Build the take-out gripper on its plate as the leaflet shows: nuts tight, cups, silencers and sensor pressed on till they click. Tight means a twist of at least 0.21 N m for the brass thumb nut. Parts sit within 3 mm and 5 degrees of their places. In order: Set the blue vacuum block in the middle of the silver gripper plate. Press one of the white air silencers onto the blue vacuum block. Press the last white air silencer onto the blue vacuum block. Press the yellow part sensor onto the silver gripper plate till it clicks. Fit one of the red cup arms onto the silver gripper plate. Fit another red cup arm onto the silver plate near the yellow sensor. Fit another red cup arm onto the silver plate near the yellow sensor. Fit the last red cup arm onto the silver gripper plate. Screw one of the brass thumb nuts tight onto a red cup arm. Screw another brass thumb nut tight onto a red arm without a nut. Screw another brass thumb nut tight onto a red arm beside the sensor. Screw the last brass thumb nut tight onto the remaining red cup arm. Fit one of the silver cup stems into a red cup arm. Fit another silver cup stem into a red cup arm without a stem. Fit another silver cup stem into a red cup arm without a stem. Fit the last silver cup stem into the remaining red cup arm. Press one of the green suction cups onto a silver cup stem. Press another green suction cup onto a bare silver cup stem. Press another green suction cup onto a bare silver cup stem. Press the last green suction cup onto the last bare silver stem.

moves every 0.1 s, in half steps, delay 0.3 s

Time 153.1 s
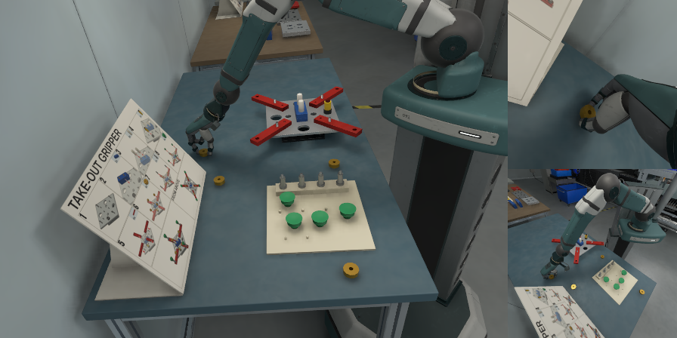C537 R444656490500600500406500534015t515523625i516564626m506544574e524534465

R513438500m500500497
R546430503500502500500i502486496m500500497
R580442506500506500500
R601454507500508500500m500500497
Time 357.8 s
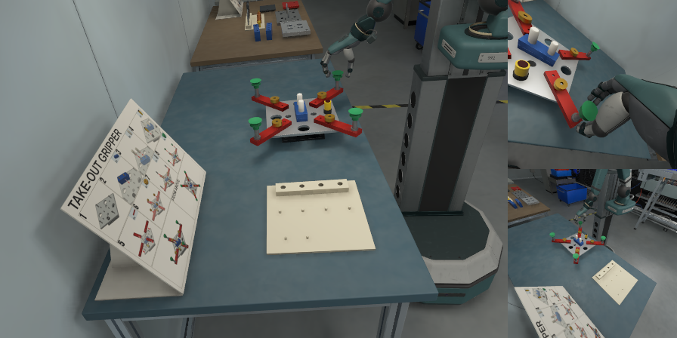C537 R563627551498600502406498534052t515513624i524581625m506580625e625494532

R538422488
R538426488
R535434489
R529446491
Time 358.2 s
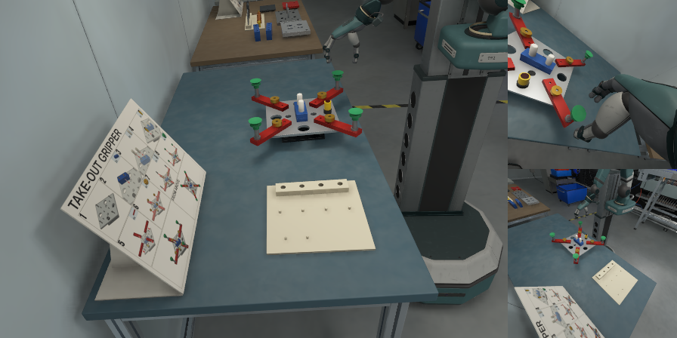C537 R566613549498600502406497534070t515505624i524589626m506589625e640487526

R515468494
hold
R498500499
hold
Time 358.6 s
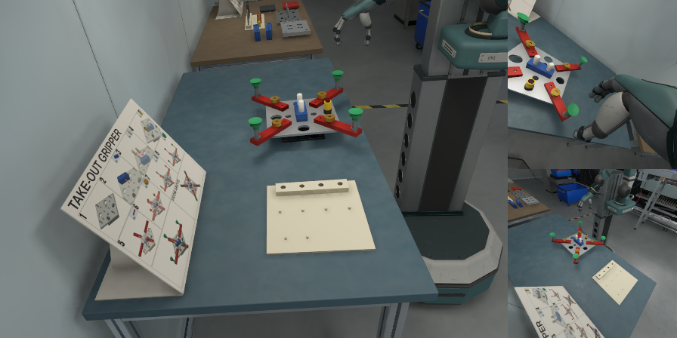C537 R574599547498600502406497534070t515504624i524589626m506589625e660483519

hold
hold
hold
hold
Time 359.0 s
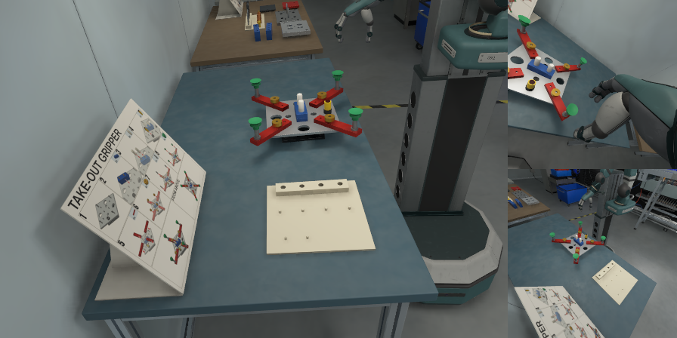C537 R574598547498600501406498534070t515504624i524589626m506589625e661483518

hold
hold
hold
hold
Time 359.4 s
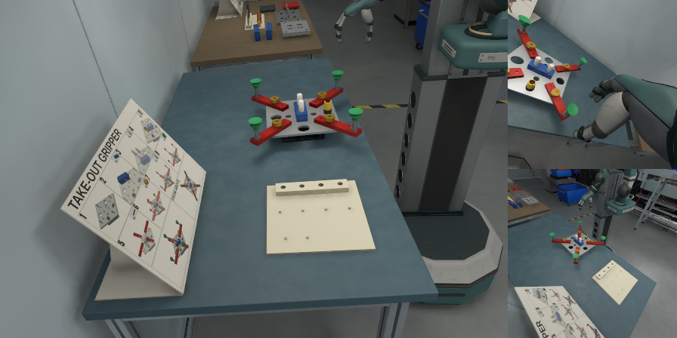C537 R574598546498600501406498534070t515504624i524589626m506589625e661483518

hold
hold
hold
hold
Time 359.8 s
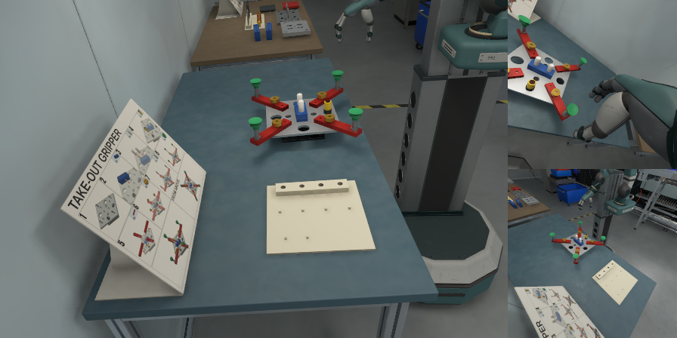C537 R574598546498600501406498534070t515504624i524589626m506589625e661483518

done
